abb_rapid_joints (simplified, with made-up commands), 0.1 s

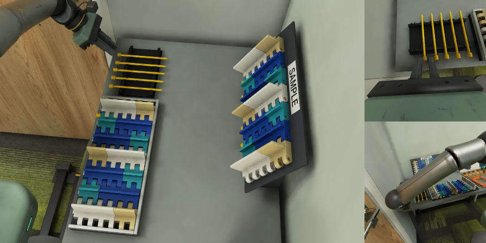R joints -75 50 14 68 -55 69 106, 272 644 869, 64 0 -77, 0 -100 1, 16. Torso joints 400. Base. Camera 570 -123 1695, -5 53 -84, 99 10 0
MoveAbsJ [-74.7,49.9,13.5,67.8,-54.8,69.4,106.4], v10, fine, tool0;
g_MoveTo 15.6;
Set_torso [400.5];
Set_base [0.0,0.0,0.0];

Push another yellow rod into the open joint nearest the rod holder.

MoveAbsJ [-74.6,50.4,13.2,68.3,-55.1,68.1,107.3], v20, fine, tool0;
g_MoveTo 19.6;
Set_base [0.0,0.2,0.0];
